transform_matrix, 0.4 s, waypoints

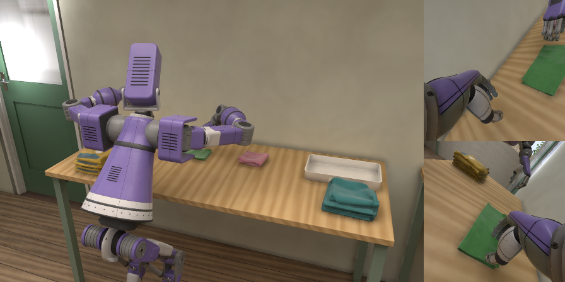R 556 -87 80, 2 3 -100, 5 100 3, 39, tips 15 20 125, 21 74 125, 4 75 126, -13 75 121. L 559 280 151, 0 0 -100, -91 42 0, 34, tips 15 -22 125, 21 -71 125, 4 -71 125, -13 -72 122. Base. Camera -1121 -820 879, 85 35 -39, 38 -93 -1
right matrix: -0.999 0.049 0.016 0.556 0.050 0.998 0.031 -0.087 -0.015 0.032 -0.999 0.080; gripper: 0.039; thumb: 0.015 0.020 0.125; index: 0.021 0.074 0.125; middle: 0.004 0.075 0.126; ring: -0.013 0.075 0.121
left matrix: -0.421 -0.907 0.002 0.559 -0.907 0.421 0.001 0.280 -0.002 -0.002 -1.000 0.151; gripper: 0.034; thumb: 0.015 -0.022 0.125; index: 0.021 -0.071 0.125; middle: 0.004 -0.071 0.125; ring: -0.013 -0.072 0.122
base: 0.000 0.000 0.000

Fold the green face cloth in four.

right matrix: -1.000 0.012 0.016 0.552 0.013 0.999 0.034 -0.075 -0.015 0.034 -0.999 0.023; gripper: 0.040
left matrix: -0.427 -0.904 -0.001 0.555 -0.904 0.427 0.001 0.284 -0.001 0.002 -1.000 0.152
